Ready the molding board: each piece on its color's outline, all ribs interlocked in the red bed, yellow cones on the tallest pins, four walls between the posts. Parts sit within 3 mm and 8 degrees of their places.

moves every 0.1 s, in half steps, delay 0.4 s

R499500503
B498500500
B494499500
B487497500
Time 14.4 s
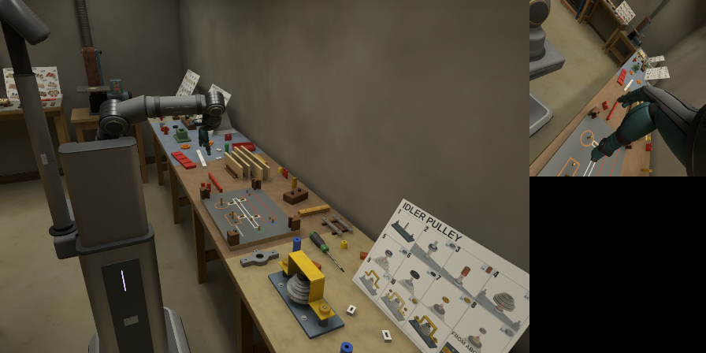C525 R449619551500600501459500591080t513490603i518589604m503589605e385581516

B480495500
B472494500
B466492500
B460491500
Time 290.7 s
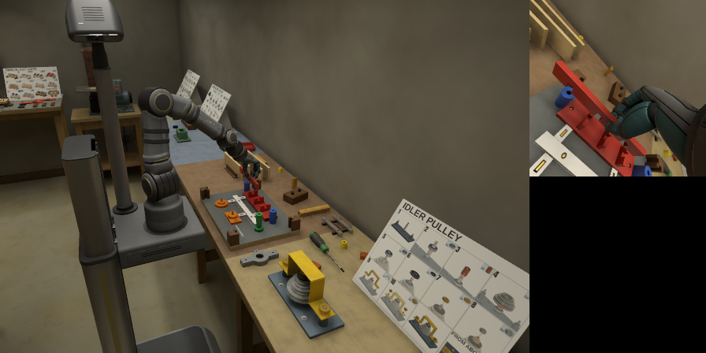C525 R489660578502600501589498546005t513528604i517546605m504546605e417570522

R518526480
R516530484
R513530487
R509528489
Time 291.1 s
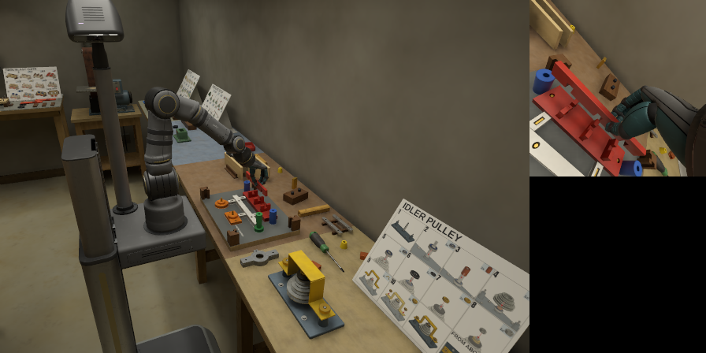C525 R497662568502600500589498546005t512528604i517546605m504546605e422570520

R506520491
R504512495
hold
hold
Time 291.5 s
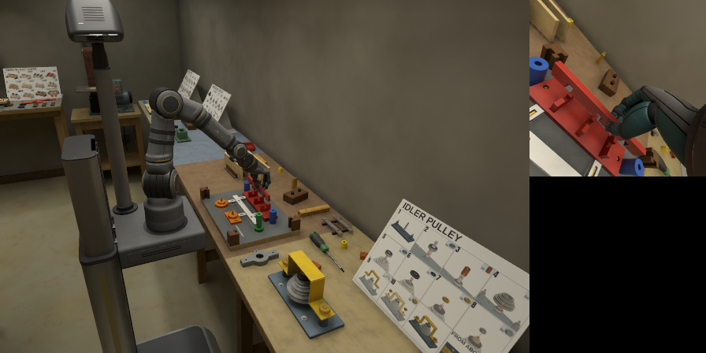C525 R500667566502600500589498546005t512528604i517546605m504546606e425570522

hold
hold
R500504500501500502500
R500510500501500504500
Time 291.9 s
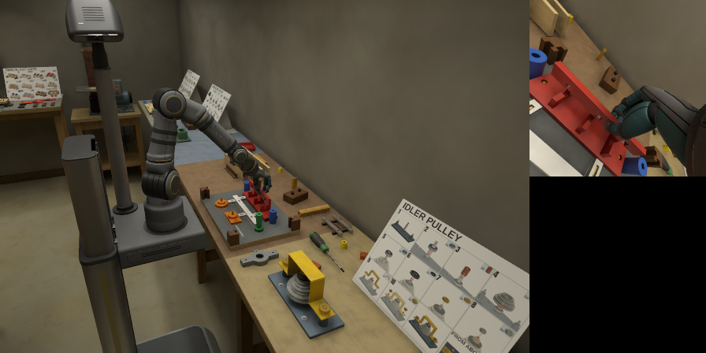C525 R501670565502600500589498546005t512528604i517546605m504546606e427571523

R500514500502502506500
R500518500
R500518500501502504500
R500520500
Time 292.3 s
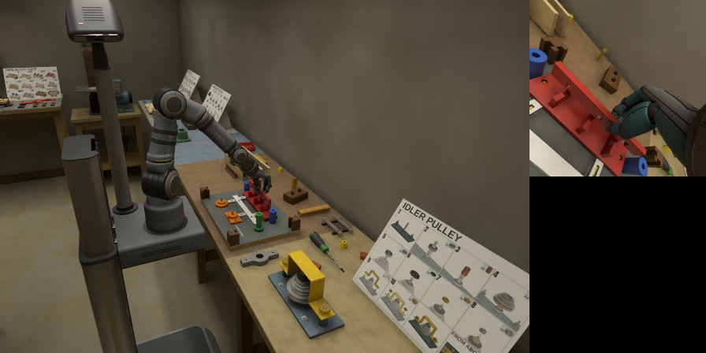C525 R500670565502600500589498546005t512528604i517546605m504546606e427571523

R502520499
R502518499
R501512497
hold
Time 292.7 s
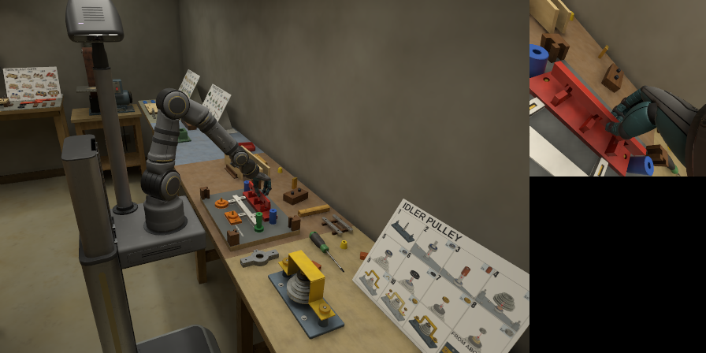C525 R500673565499600501589500545005t512528604i517546605m504546606e429571524

hold
hold
hold
R503504501
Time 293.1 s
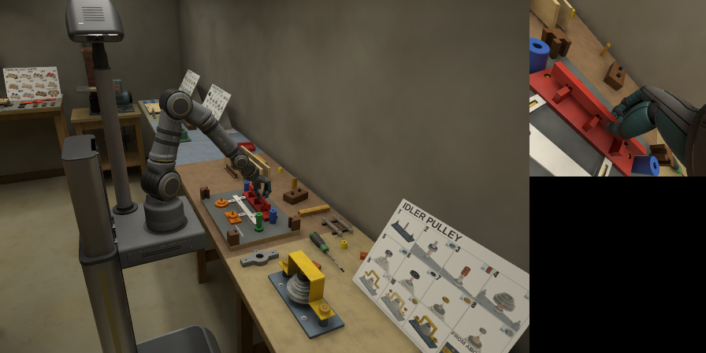C525 R500675565499600500589501545005t512528604i517546605m504546606e431572525

R503508501
R503512501
R503512501
R501512502
R500510500
R502510499
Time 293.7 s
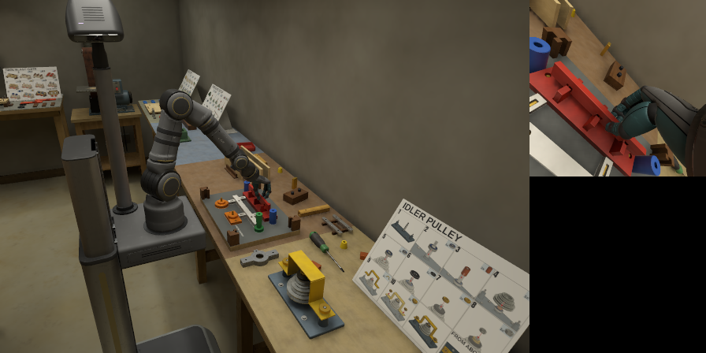C525 R500676565499600501589501545005t512528604i517546605m504546606e432572525

R502510499
R502510499
R502510499
hold
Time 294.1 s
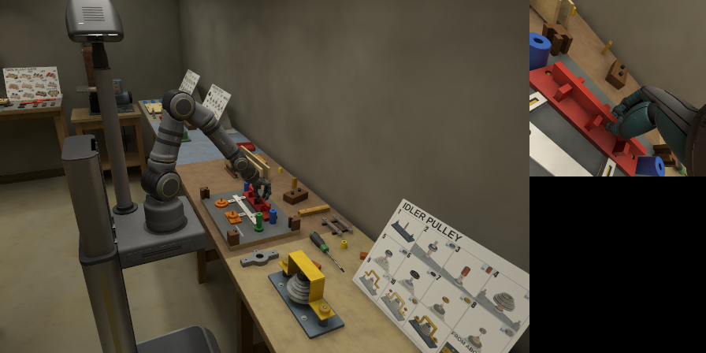C525 R500678565499600501589501545005t512528604i517546605m504546606e433573526

Rt500513495i500493497m500496498
hold
hold
hold
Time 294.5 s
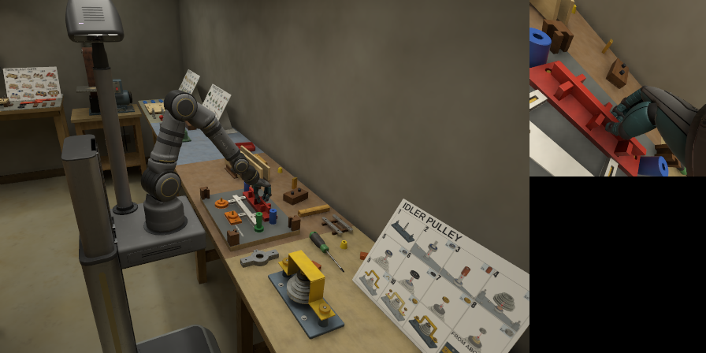C525 R500680565499600501589501545005t512528604i517546605m504546606e435573526

hold
R500502500
hold
hold
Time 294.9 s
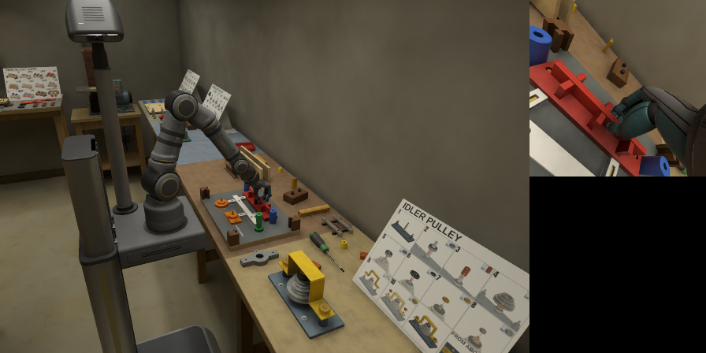C525 R500680565499600501589501545005t512529604i518546605m503546605e435573526

hold
Rt500506498i499496499m500498499
Rt501500500i500500501m500499500
Rt500499500i500501500m500501500
Rt500499500i500502500m500502500
